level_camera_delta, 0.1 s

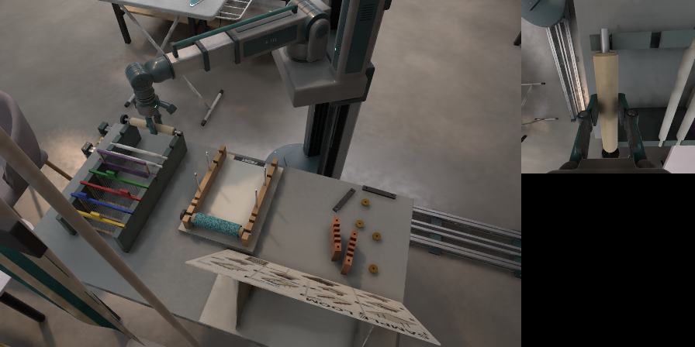R -388 989 936, 0 100 0, -31 0 -95, 28. Base. Camera 1109, -1 81 59, 100 1 0

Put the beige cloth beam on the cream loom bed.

R513453496500500500472 B500500500
